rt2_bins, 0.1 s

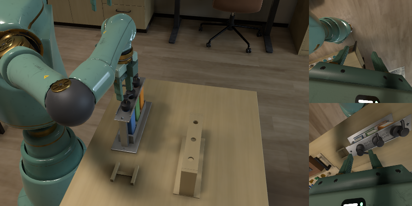R 340 -261 212, 0 0 -100, 63 77 0, 47. L 331 236 293, -7 11 -99, 86 51 0, 68. Base. Camera 265 -966 776, 18 73 -66, 97 -24 0

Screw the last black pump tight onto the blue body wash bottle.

0 128 128 125 128 128 164 147 128 128 128 128 128 128 97 128 128 128
